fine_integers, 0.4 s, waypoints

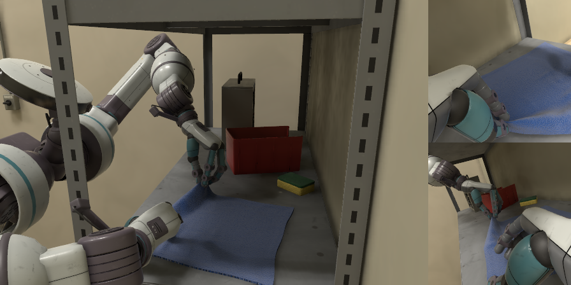R 486 -239 42, -50 63 -59, 66 72 21, 41, tips 21 27 153, 31 89 155, 6 89 154. L 564 14 61, 0 -21 -98, -96 29 -7, 0, tips 22 -47 154, 32 -65 156, 6 -66 152. Camera 752 -858 431, -17 94 -28, 98 18 -1
48600,-23914,4211,-7198,-21624,-6353,4133,2065,2707,15322,3056,8898,15509,568,8862,15427,56385,1440,6104,17861,-24213,2611,0,2236,-4676,15368,3208,-6509,15569,593,-6606,15222

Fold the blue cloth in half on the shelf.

48296,-23854,3679,-7121,-21638,-6318,4158,2073,2699,15324,2991,8900,15413,572,8832,15422,56394,1460,6087,17856,-24216,2609,0,2364,-7228,14327,2882,-4472,14683,620,-6263,15044
